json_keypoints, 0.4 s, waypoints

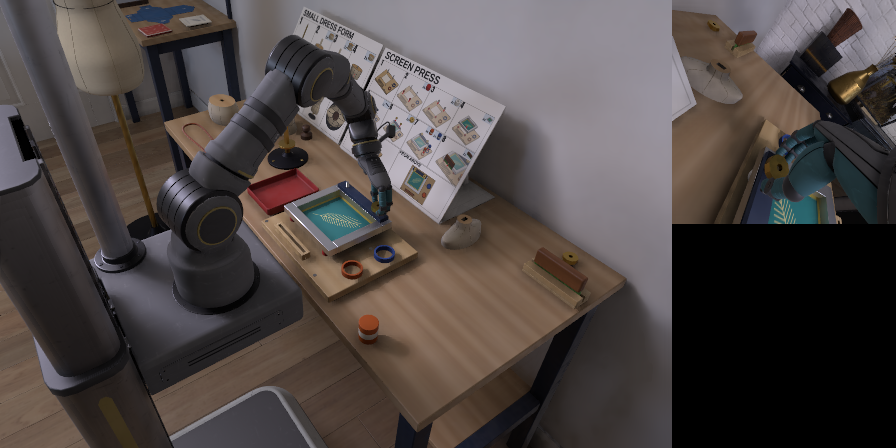R 469 67 80, 0 0 -100, -25 -97 0, 31, tips 13 15 105, 18 58 105, 3 59 105. Base. Camera -99 -613 762, 42 64 -64, 83 -56 0
{"arm": {"points": [469.0, 66.6, 199.8, 475.6, 91.3, 79.8, 462.7, 41.9, 79.8], "thumb": [13.4, 14.8, 104.8], "index": [18.0, 58.3, 105.0], "middle": [2.9, 58.8, 104.9]}, "base": [0.0, 0.0, 0.000]}

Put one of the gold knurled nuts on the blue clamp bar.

{"arm": {"points": [467.5, 67.4, 200.2, 444.1, 88.6, 80.2, 491.7, 46.5, 80.3], "thumb": [12.4, 10.8, 104.8], "index": [17.1, 67.3, 105.0], "middle": [2.9, 66.5, 104.9]}, "base": [0.5, -0.1, 0.000]}
